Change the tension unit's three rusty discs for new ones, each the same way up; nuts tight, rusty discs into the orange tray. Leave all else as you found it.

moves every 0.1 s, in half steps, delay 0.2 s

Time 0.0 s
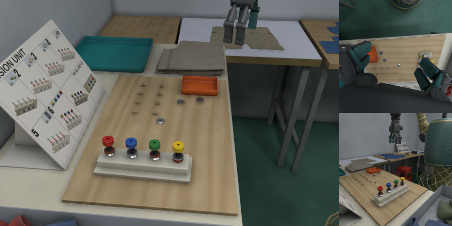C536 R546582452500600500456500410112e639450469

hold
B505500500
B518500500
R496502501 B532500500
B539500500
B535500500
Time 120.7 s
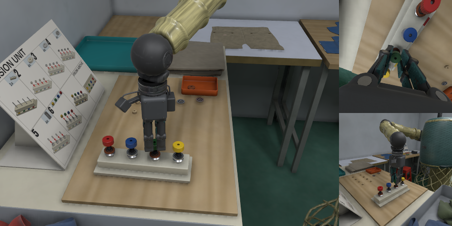C536 R490630402500600500488500599023e562544494

R502502499500532500500
R502500499500564500500e501490497
R500500500500592500500
R500500500500602500500e499484490
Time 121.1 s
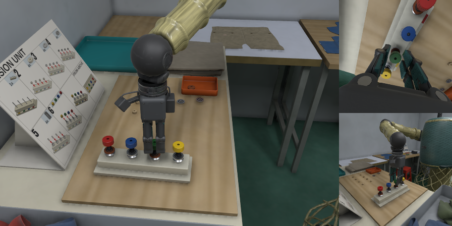C536 R490630402500600500500500600036e562543494

R500500500500604500500
R502500499500606500500e501480491
R500498500500608500500
R500500500500606500500e503476491
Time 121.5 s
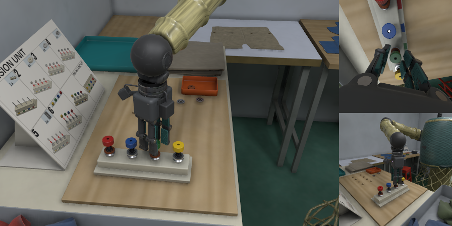C536 R490630402500600500566500575036e562539492

R498500501500606500500
R500498500500606500500e503476489
R500498500500606500500
R502500499500604500500e503472484
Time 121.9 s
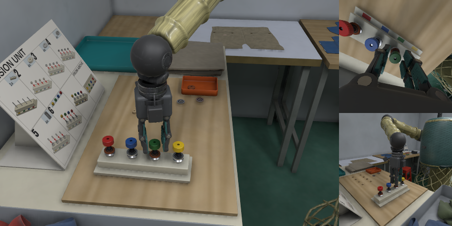C536 R490630402500600500600500505036e563534490

R500500500500606500500
R500500500500606500500e505470482
R498498501500606500500
R500500500500606500500e505468477
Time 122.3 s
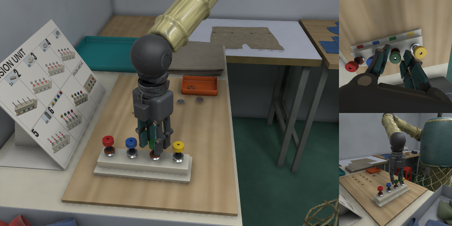C536 R490630402500600500573500432036e563528486

R499498498500606500500
R502498499500604500500e506466473
R501496502500606500500
R502498499500606500500e508466468
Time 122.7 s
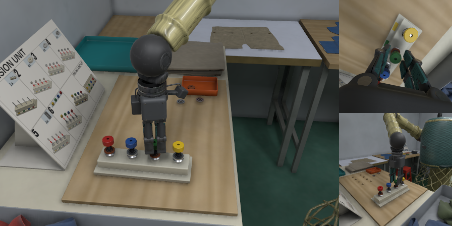C536 R490630402500600500503500400036e564520481

R501500497500604500500
R500500500500606500500e510464459
R500498500500606500500
R500500500500604500500e512464454
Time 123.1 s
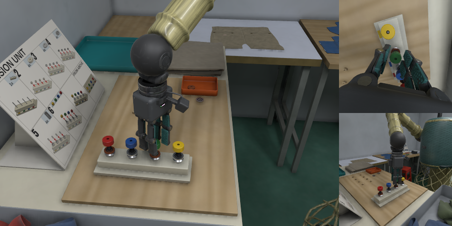C536 R490630402500600500431500428036e566513473

R500500500500596500482
R500500500500546500500
R500498500500490500500e499506509
R500498500500440500500e493522536
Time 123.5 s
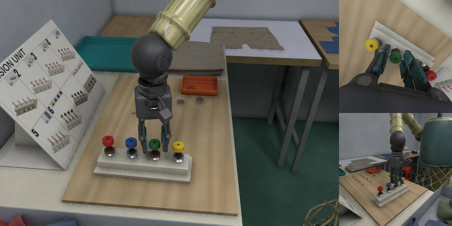C536 R490630402500600500400500496031e569505463

R501498502500408500500
R500498500500394500500e487538551
R500498500500392500500
R502498499498392501500e490540547
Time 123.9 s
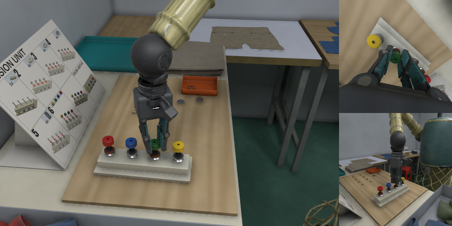C536 R490630402500600500407500462024e568508468

R502498499497394499500
R502498499499394498500e490544541
R502498499500394500500
R502498499500392500500e494536532
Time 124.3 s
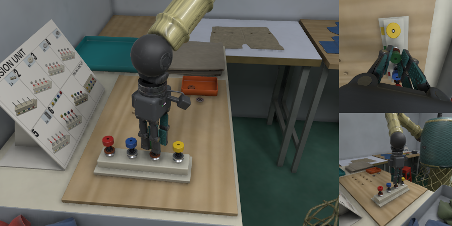C536 R490630402500600500463500407024e565516477

R502500499499392498500
R500500500499392498500e494540527
R500500500499394498500
R500500500500394500500e495538523
